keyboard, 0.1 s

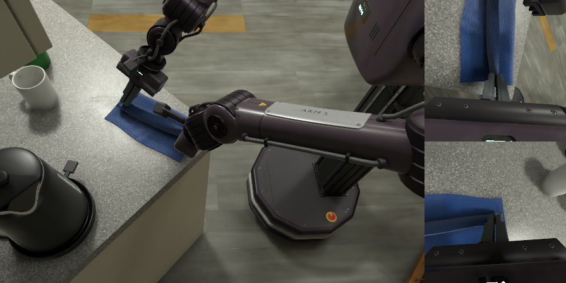R -191 651 509, -52 82 -23, -79 -37 49, 3. L -27 648 410, -20 85 49, 50 -34 80, 3. Camera 1613, 4 86 51, 100 -5 0

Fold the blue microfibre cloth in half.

R> z33 L> z33
